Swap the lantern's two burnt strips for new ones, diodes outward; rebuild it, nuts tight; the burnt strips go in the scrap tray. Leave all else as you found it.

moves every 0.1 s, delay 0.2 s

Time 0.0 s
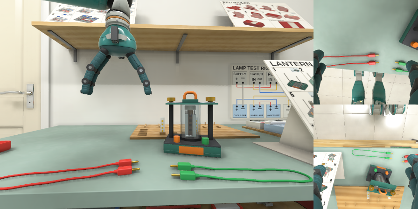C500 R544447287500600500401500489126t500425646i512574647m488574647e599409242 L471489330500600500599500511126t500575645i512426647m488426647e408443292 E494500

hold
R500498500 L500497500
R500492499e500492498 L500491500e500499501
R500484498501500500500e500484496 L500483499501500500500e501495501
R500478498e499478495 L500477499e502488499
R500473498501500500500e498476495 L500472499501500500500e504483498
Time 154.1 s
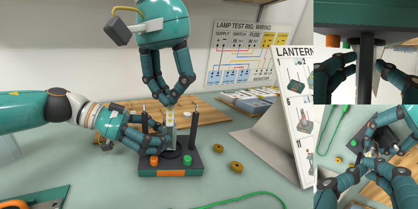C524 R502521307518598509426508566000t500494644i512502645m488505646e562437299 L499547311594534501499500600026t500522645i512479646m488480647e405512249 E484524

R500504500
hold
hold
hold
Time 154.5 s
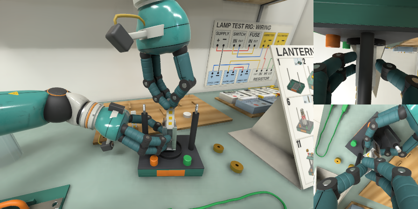C524 R502523307518598509426508566000t500494644i512502645m488505646e561438300 L499547311594534501499500600026t500522645i512479646m488480647e405512249 E484524

R500507500
R500515500
R500518500
R500515500e496505502
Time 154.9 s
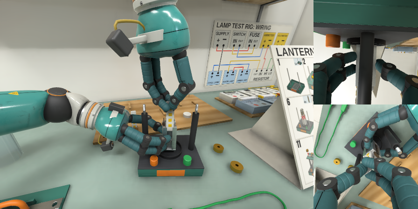C524 R502525307518598509426508566000t500494644i512502645m488505646e561439300 L499547311594534501499500600026t500522645i512479646m488480647e405512249 E484524

R500509500
hold
hold
hold
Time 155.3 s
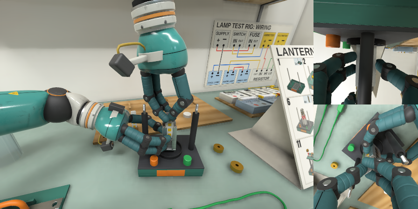C524 R502530307518598509426508566000t500494644i512502645m488505646e560441301 L499547311594534501499500600026t500522645i512479646m488480647e405512249 E484524

Rt500503499i500498499m500496498
Rt500499500i500499500m500499500
Rt500498500i500502500m500502500
Rt500497500i500503500m500503500
Rt500496500i500504500m500504500
Rt500494500i500507500m500506500
Ri500507501m500506500
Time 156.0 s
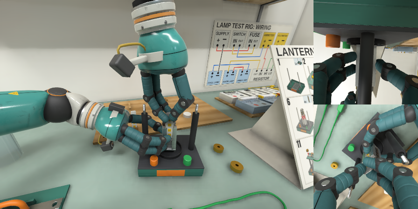C524 R502530307518598509426508566000t500491645i512505645m488508646e560442301 L499547311594534501499500600026t500522645i512479646m488480647e405512249 E484524

Rt500497501i500506501m500504500
Rt500498501i500504501
hold
hold
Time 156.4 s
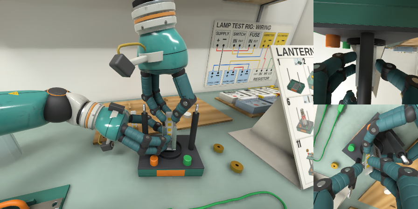C524 R502530307518598509426508566010t500486645i512513646m488513646e560442301 L499547311594534501499500600026t500522645i512479646m488480647e405512249 E484524

hold
R500496500t500495500i500505500m500505500
R499490500
R499486500m500504500
R500487500
R500490499
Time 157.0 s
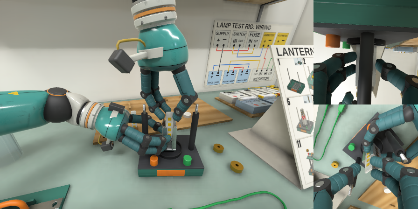C524 R502528307518598509426508566016t500482646i512516646m488516646e560441301 L499547311594534501499500600026t500522645i512479646m488480647e405512249 E484524

hold
hold
hold
R500495502501508501500t500491500i500509500m500508500 Lt500493498i500505499m500506499
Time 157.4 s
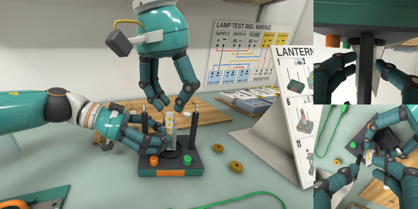C524 R502524307518598509426508566020t500481646i512517646m488518646e561439300 L499547311594534501499500600026t500522645i512479646m488480647e405512249 E484524

R500490503503517503500 Lt500501500i500501500m500501500
R500492505504526504500t500493500m500507500 Lt500502500i500498500m500499500
R500499505505533505500e503495498 Lt500503500i500497500m500497500
R501502506505537505500e502495498 Lt500503500i500496500m500496500
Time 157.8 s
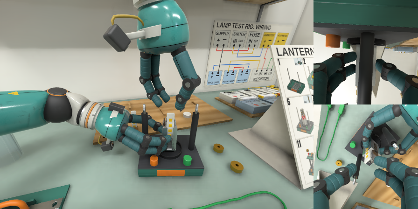C524 R502522308517598509434505575031t500475646i512523646m488523646e562437299 L499547311594534501499500600027t500523645i512478646m488479647e405512249 E484524

R500501507505537505500e503496498 L499500501t500503500i500496500m500496500
R500501507505537505500e503497498 Lm500496500
R500502506504538506500e503496498 Lt500496500i500504500m500506499
R500502506504537505500e503498499 Lm500506499
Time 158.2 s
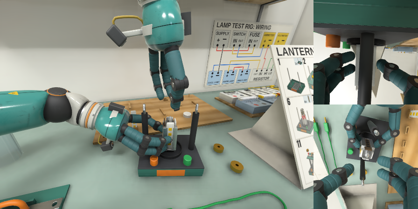C524 R502521310514599508480495598036t500473646i512526646m488526647e563436299 L499547312594534501499500600035t500527645i512475646m488475647e405512249 E484524

R500501506503537505500e503499500 Lt500495500
R500500506503537505500e503497499 Lt500495500i500505500m500500499
R501501506503536505500e502497499 Lt500498499i500501499m500502499e498496502
R500500506503532504500 Lt500493498i500505499m500506499
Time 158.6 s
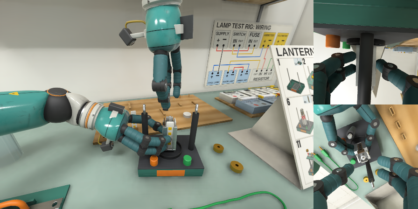C524 R502522313510599506536490593037t500472646i512526646m488526647e564435298 L499547312594534501499500600029t500524646i512477647m488478647e405512249 E484524

R500501504502526503500 L500501500t500489496i500509497m500511497
R500502502500515502500 Lt500487496i500510497m500511497
R500500501500505501500 Li500510497m500511497
hold
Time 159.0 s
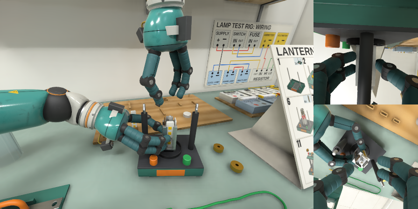C524 R502522315507600506575491566037t500472646i512526646m488526647e565434298 L499547312594534501499500600027t500522645i512478646m488479646e404510250 E484524

Lt500488496i500510497
R500502500
R500508500
R500514500
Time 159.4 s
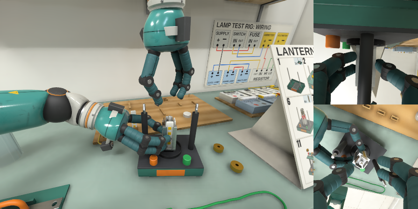C524 R502522315506600505578492562037t500472646i512526646m488526647e565434298 L499547312594534501499500600026t500522645i512478646m488479646e405511250 E484524

R500517501
R501518501
R501517501
R501516500500501500500
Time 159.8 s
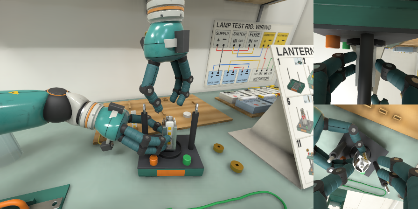C524 R502527315507600505578491562037t500472646i512526646m488526647e564436299 L499547312594534501499500600026t500522645i512479646m488479646e405511250 E484524

R502514500
R504511500e499502501
R504509500
R503508500
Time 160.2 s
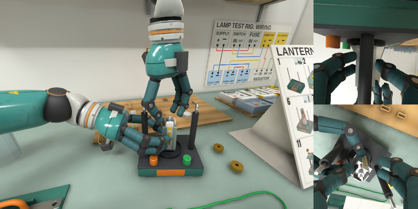C524 R503534316507600505578491562037t500472646i512526646m488526647e563440300 L499547312594534501499500600026t500522645i512479646m488479646e405511250 E484524

R503509500
R502509500
R501506500
hold
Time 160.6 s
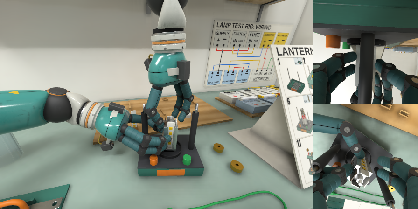C524 R504538316506600505578492562038t500471646i512526646m488526647e563441301 L499547312594534501499500600026t500522645i512479646m488479647e405511250 E484524

R501495500t500502499
R501490500
R501487500t500503499
R501487500t500503500
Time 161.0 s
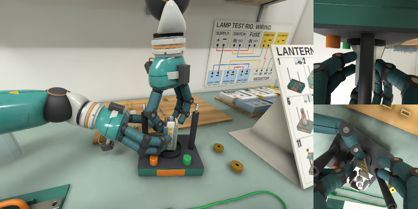C524 R504539316506600505578492562038t500471646i512526646m488526647e563441301 L499547311594534501499500600026t500522645i512479646m488479647e405511250 E484524

R501486500
R501486500t500503500
R501488500
R500489500
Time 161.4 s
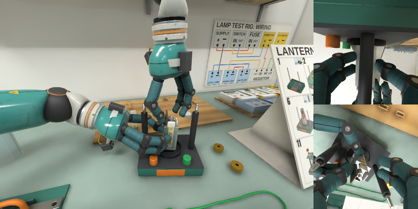C524 R504532315507600505578491562037t500472646i512526646m488526647e565438300 L499547312594534501499500600026t500522645i512479646m488479647e404510250 E484524

R500493500
hold
hold
Rt500503499m500499500
